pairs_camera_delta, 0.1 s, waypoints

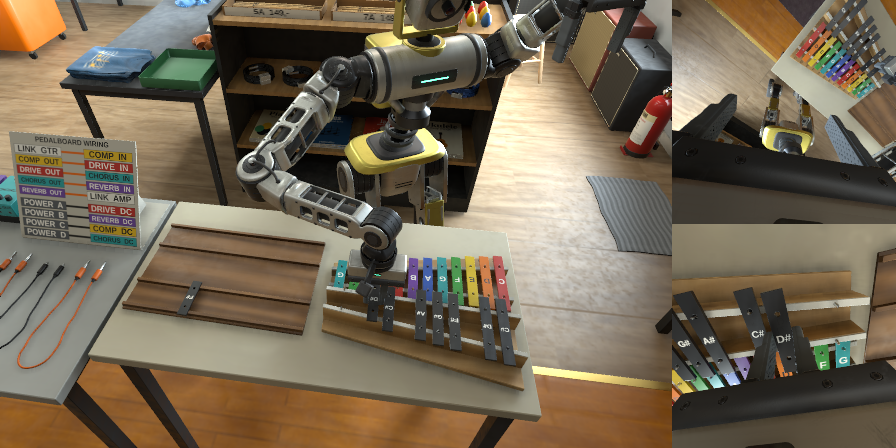R 81 156 922, 0 71 70, -99 -10 10, 21. L 438 -303 754, 0 71 70, -94 24 -24, 110. Base. Camera 852, 0 -71 -70

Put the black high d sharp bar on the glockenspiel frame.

R: position x=+0 y=+2 z=+3 rotation rx=-0.1 ry=+0.0 rz=-0.1 grip=-21 | L: position x=-1 y=+0 z=-1 | base forward=+0 left=+0 turn_left=+0.0
